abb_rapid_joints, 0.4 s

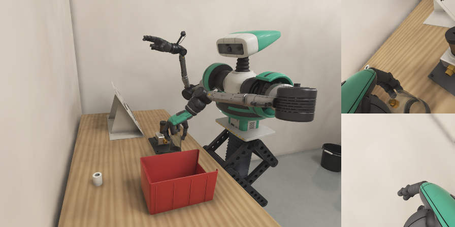R joints 19 55 43 136 -116 59 -92, 422 -319 521, 71 70 -6, 67 -65 37, 96, tips 15 -12 123, 23 106 124, 6 106 125, -10 40 66, -21 39 60. L joints 114 58 -108 134 60 -64 68, 423 104 128, -1 0 -100, -96 30 1, 46, tips 14 -16 124, 24 -78 125, 5 -77 125, -10 -43 56, -22 -42 51. Torso joints 259. Base. Camera 719 833 511, -32 -89 -33, -94 33 4
T_ROB_R: MoveAbsJ [19.1,54.8,42.7,136.0,-116.1,58.9,-92.1], vmax, fine, tool0;
T_ROB_R: g_MoveTo 96.0;
T_ROB_R: Set_thumb [15.1,-12.3,123.0];
T_ROB_R: Set_index [23.2,105.5,124.3];
T_ROB_R: Set_middle [6.1,106.3,125.3];
T_ROB_R: Set_ring [-10.3,39.8,66.0];
T_ROB_R: Set_little [-21.3,39.0,59.9];
T_ROB_L: MoveAbsJ [113.7,57.9,-108.4,134.4,60.1,-64.0,68.1], vmax, fine, tool0;
T_ROB_L: g_MoveTo 46.5;
T_ROB_L: Set_thumb [14.4,-16.0,124.3];
T_ROB_L: Set_index [24.0,-77.8,125.4];
T_ROB_L: Set_middle [5.5,-77.2,125.0];
T_ROB_L: Set_ring [-9.8,-42.8,56.0];
T_ROB_L: Set_little [-21.6,-41.6,50.7];
Set_torso [258.8];
Set_base [0.0,0.0,0.0];

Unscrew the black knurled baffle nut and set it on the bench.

T_ROB_R: MoveAbsJ [18.5,54.0,42.7,136.3,-116.4,58.8,-92.6], vmax, fine, tool0;
T_ROB_R: Set_thumb [14.9,-12.0,123.1];
T_ROB_R: Set_index [23.1,105.7,124.2];
T_ROB_R: Set_ring [-10.4,39.9,65.7];
T_ROB_R: Set_little [-20.6,38.5,60.5];
T_ROB_L: MoveAbsJ [108.7,62.5,-113.5,133.4,54.2,-54.9,60.4], vmax, fine, tool0;
T_ROB_L: g_MoveTo 31.7;
T_ROB_L: Set_thumb [16.6,-40.4,119.3];
T_ROB_L: Set_index [22.7,-64.9,123.4];
T_ROB_L: Set_middle [5.5,-66.2,122.1];
T_ROB_L: Set_ring [-10.1,-42.3,56.3];
T_ROB_L: Set_little [-21.0,-41.1,51.0];
Set_torso [262.2];
Set_base [0.1,0.0,0.0];
